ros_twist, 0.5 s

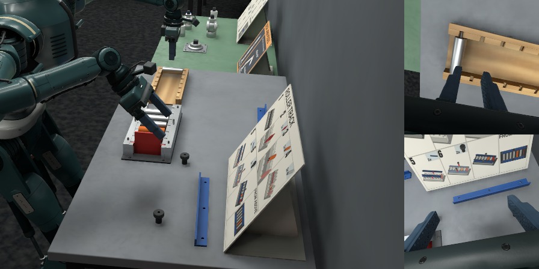R 475 -328 218, 68 0 -73, 1 -100 0, 110. L 402 444 102, 0 0 -100, 0 -100 0, 32. Base. Camera 634 -1520 858, -4 87 -49, 100 8 5

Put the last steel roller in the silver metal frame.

right_twist: {linear: {x: 0.000, y: 0.000, z: 0.000}, angular: {x: 0.00, y: 0.00, z: 0.00}}
right_gripper: {position: 0.110}
left_twist: {linear: {x: -0.003, y: 0.049, z: -0.093}, angular: {x: 0.00, y: 0.00, z: 0.00}}
left_gripper: {position: 0.032}
cmd_vel: {linear: {x: 0.000, y: 0.000}, angular: {z: 0.000}}
